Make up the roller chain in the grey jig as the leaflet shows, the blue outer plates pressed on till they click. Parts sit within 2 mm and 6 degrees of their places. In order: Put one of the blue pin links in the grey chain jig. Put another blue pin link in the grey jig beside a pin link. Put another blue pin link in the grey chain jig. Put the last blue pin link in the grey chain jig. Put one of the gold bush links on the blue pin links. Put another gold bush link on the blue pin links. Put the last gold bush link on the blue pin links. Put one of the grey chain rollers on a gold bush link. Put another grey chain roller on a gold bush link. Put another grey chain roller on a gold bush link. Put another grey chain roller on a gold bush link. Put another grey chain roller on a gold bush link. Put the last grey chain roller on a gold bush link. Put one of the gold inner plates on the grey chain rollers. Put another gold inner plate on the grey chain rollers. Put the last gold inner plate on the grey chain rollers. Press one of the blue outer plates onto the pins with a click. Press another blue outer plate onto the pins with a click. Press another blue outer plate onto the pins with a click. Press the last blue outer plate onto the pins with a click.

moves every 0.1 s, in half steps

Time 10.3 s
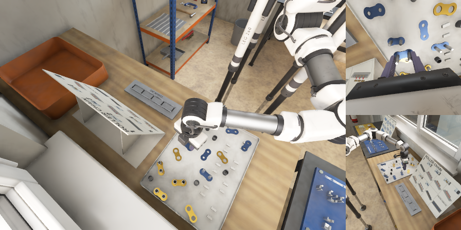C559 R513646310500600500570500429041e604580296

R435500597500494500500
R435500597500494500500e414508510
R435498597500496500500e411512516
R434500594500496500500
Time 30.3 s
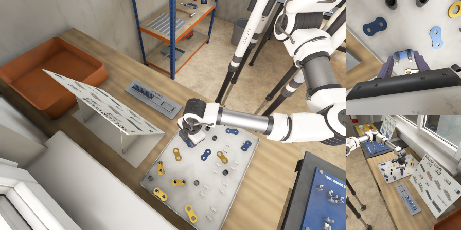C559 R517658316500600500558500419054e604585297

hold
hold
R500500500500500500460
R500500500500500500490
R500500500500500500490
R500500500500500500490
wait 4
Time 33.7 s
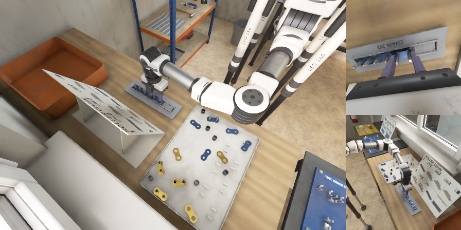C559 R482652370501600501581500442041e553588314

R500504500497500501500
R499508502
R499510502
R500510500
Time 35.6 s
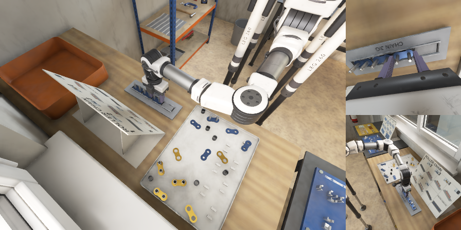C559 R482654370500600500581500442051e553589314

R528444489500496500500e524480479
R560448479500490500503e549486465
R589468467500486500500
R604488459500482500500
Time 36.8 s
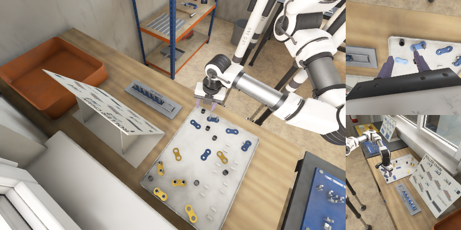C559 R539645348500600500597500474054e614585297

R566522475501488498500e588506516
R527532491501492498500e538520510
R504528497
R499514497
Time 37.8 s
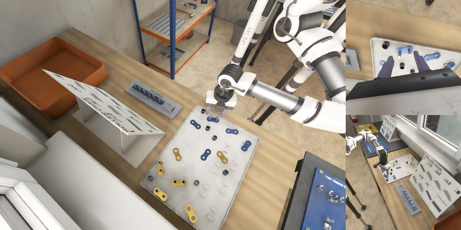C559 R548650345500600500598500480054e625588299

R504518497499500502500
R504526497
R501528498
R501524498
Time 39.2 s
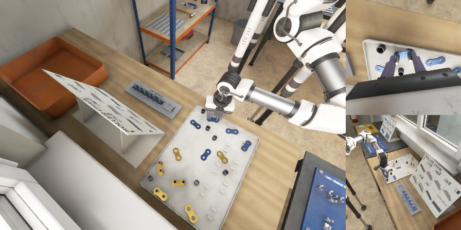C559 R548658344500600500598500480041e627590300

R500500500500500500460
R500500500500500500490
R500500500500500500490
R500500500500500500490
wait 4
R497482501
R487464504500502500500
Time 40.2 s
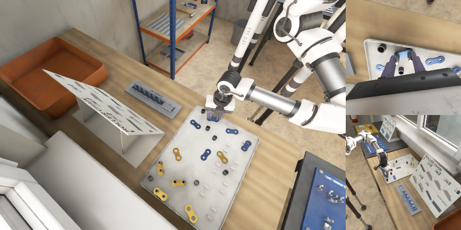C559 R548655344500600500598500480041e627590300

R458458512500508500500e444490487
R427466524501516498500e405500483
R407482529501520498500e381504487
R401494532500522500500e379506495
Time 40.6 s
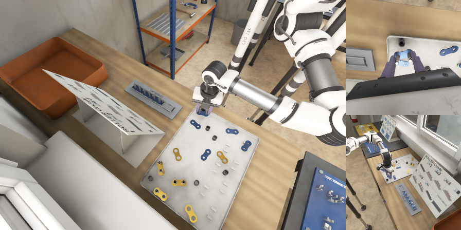C559 R533650349501600500595499469041e610589297

R399498532499524502500
R399498532501524503500
R399498532502522501500
R401500531500522500500
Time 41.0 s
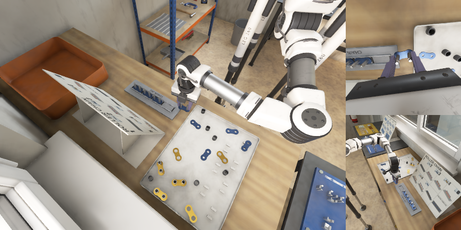C559 R512650356501600501589500454041e586589299

R404502530500522500500e402500529
R410504526499520502500e418504530
R436510519499516502500
R466514510499510502500
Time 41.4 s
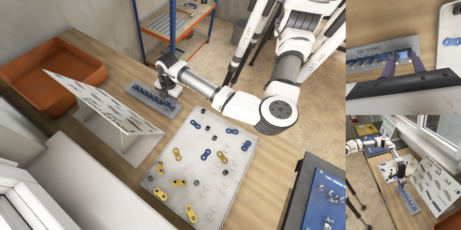C559 R496651361501600500582499443041e568589305

R487512503
R495504502
R497500501
hold
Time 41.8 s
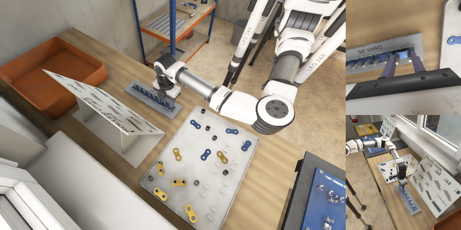C559 R495652361500600500582500442041e566589306

hold
hold
hold
R500500500500502500500
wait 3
R501504498
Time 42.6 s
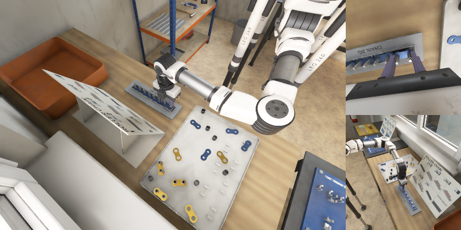C559 R495652361500600500581500441041e566589306

R501506498
R500508500
R500510500
R500510500
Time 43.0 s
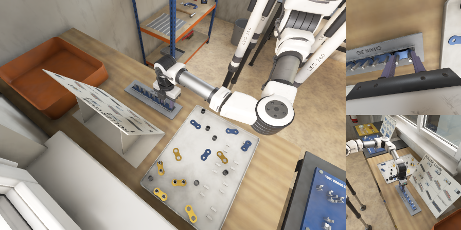C559 R495654361500600500581500441041e567590306

R500510500
R500508500
hold
hold
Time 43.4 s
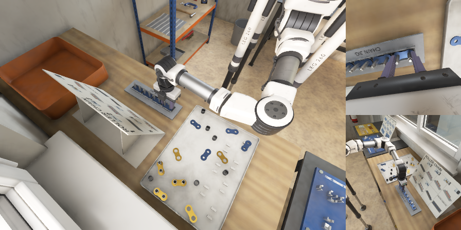C559 R495655361500600500581500441041e567591306

R500504500500500500514
R500504500500500500510
hold
R500504500501500498500
hold
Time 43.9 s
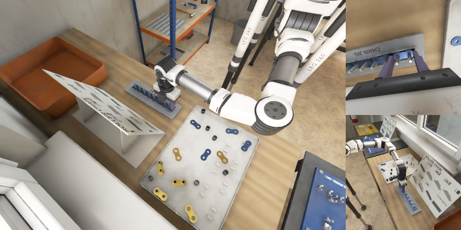C559 R495656361501600501581500441051e567591306

hold
R500486500
R500466500
R505448487500498500500
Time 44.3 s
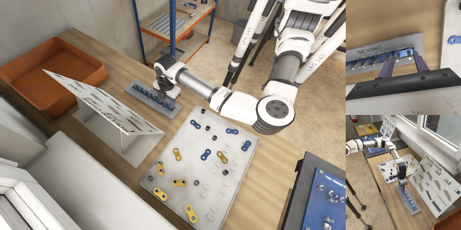C559 R495651361501600501581500441051e567589306

R516442463500494500500
R529452434500490500507
R541476411500484500500e578492470
R545494397500480500500e588502473
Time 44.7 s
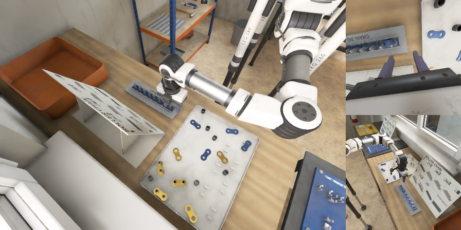C559 R501644346500600501586500449057e577584301

R546502396500478500500
R545500393500478500500
R542500391500478500500
R536500390500478500500
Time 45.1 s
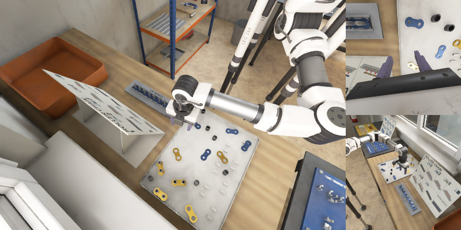C559 R510644324500600501593501463058e595584297

R528500388498478499500
R518500386498478499500e537502498
R507500385500478500500
R495500385500478500500
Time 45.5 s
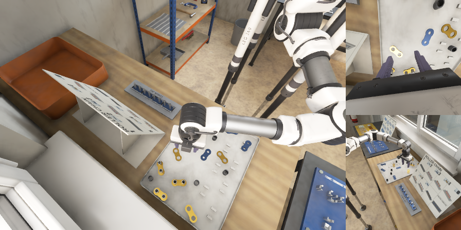C559 R513644300500600501598500478058e603584297

R484498386498478499500
R474502392498480499500
R466508400499480502500
R469516424499484502500
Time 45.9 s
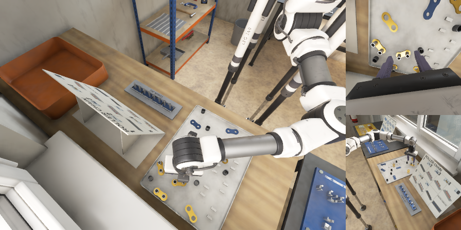C559 R507645278500600501600500493058e597583297

R481528461497490501500
R494528490
R497518501498498499500
R497508501
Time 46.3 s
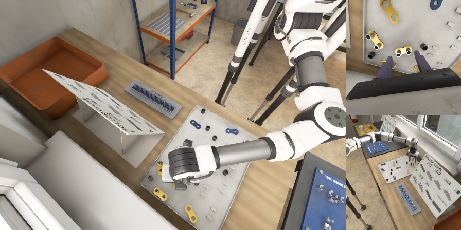C559 R506649275500600500600500496058e593584297

hold
R500500500
hold
hold
hold
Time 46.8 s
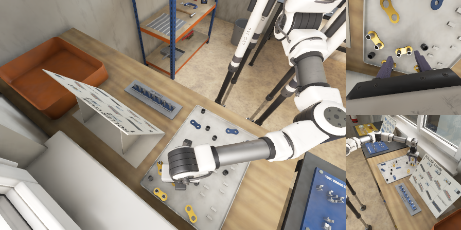C559 R506649275500600500600500496058e593584297

R501510498
R503522495500498500500
R501532494
R500534496500498500500
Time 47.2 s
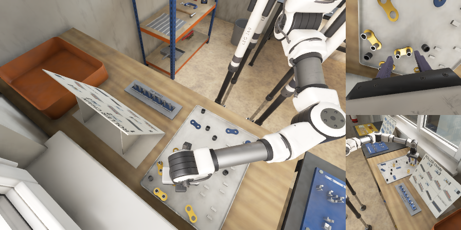C559 R506654274500600500600500497058e593586298

R500532500
R500524500
R500514500
R501508498
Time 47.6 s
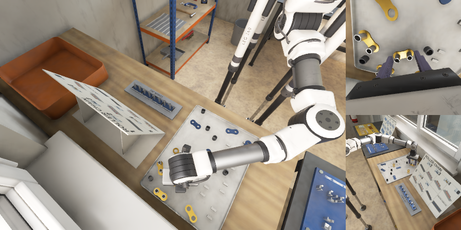C559 R506658274500600500600500498058e592588298

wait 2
R500500500500500500460
R499500502500500500460
R500500500500500500460
R500500500
hold
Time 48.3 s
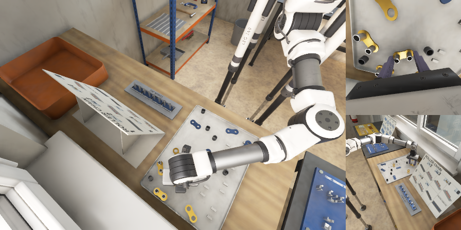C559 R506659274500600500600500498046e592589298

R500500500500500500460
R500500500500500500490
R500500500500500500490
R500500500500500500490
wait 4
R500476500
R500452504
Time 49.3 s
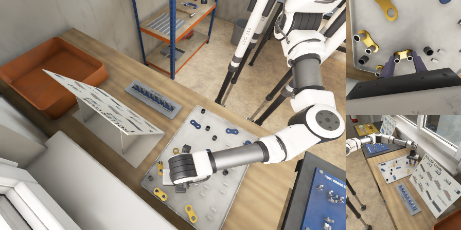C559 R506658274500600500600500498045e593588298

R503424521502502501500e514472494
R505416547503506499500
R508434576503510499500
R511466602504514500500
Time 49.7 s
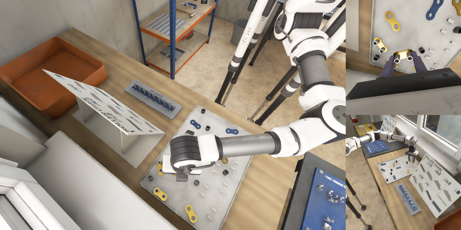C559 R507642283500600501600500494045e596582297

R514490615505516498500
R512498618505516498500
R511502620505516498500
R511502620505516498500e499516502
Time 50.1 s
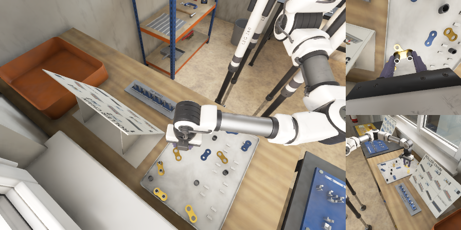C559 R510641307501600504599500483045e599582296

R504502621505516498500
R493500620505516498500
R480500618505516498500
R469500614505516498500
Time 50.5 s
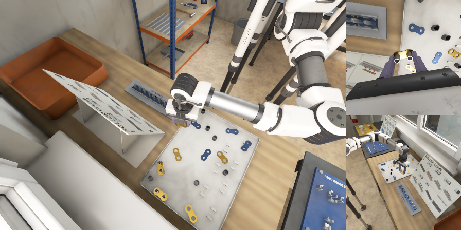C559 R509641332502600506596500472045e593584297

R455500610504516500500
R443500603504516500500
R430500594504516500500e398508533
R423500586505514498500e396510541
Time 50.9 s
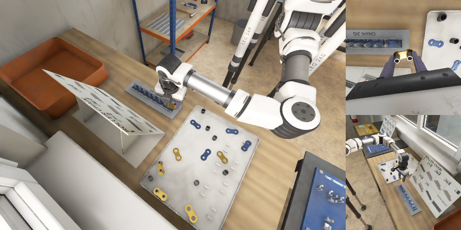C559 R498641353504600509592500461045e574585302

R415500580505514498500e397504549
R410498575503516499500e397500557
R408498575503516499500e400496564
R408502575504516500500
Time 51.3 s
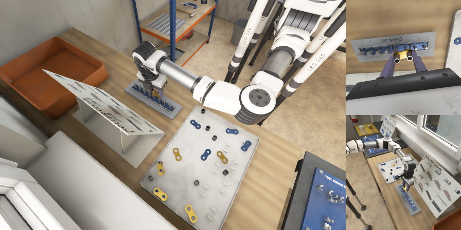C559 R480641369507599511587499451045e552586314

R410504571504516500500
R417508566502514501500
R442516547502510501500
R470522523502506501500
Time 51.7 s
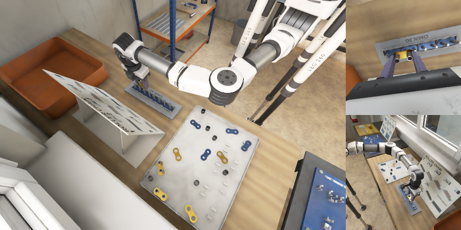C559 R464643383510599512582499443045e536585329

R488520505
R493510501
R497502501500502500500
R500500500
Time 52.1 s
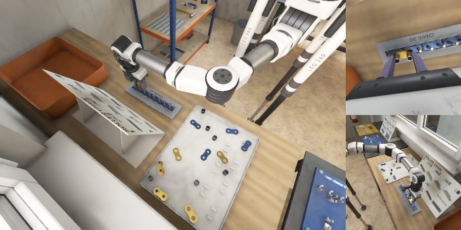C559 R462646384509599513581500441045e535586331

hold
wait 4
R500502500500498500500
R499504497
R498508495499498502500
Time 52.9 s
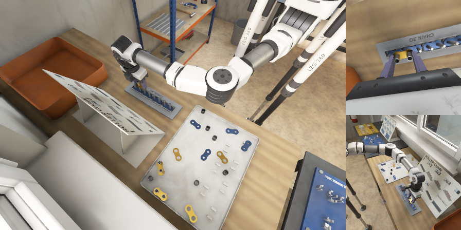C559 R462646383509599513581500442045e535586331

R498510495
R499510497
R499508497
R498506499
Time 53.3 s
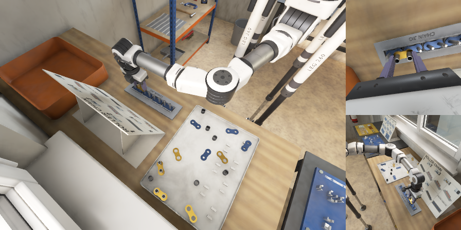C559 R462648383509599513582500442045e535587331

R500504500
R503502504
R503502504
R501502503496500503500
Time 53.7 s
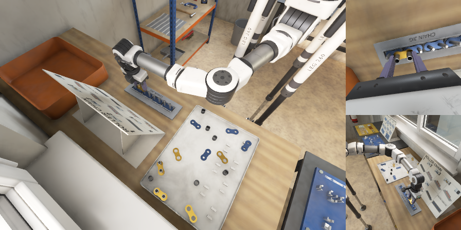C559 R462649383509599512582500442045e535587331

R502502501487500507500
R500504500483500512500
R500506500483500512500
R500510500488500510500
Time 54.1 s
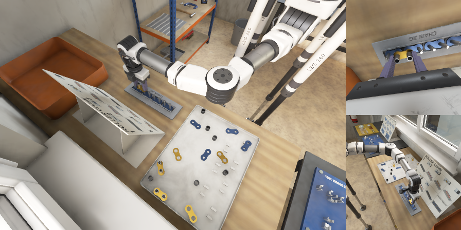C559 R462650383502600503582500442045e535586330

R500510500493500505500
R500512500
R500512500
R500512500
